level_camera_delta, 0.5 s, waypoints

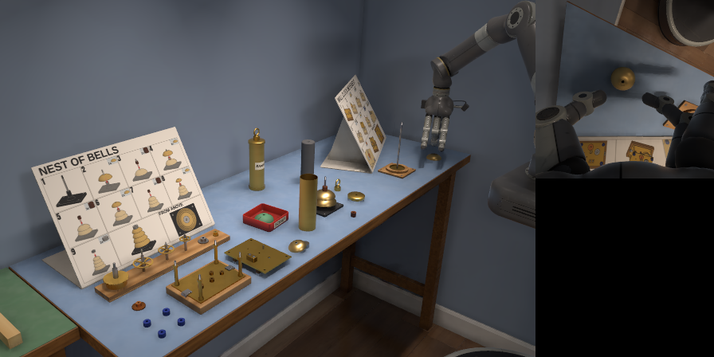R 638 628 1858, 0 100 -1, -36 -1 -93, 57, tips 0 -42 165, 30 125 157, 0 39 167, -30 125 157. Camera 701, 0 39 92, 100 0 0

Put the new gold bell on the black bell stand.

R504524503501500500499t500500500i500500500m500500500
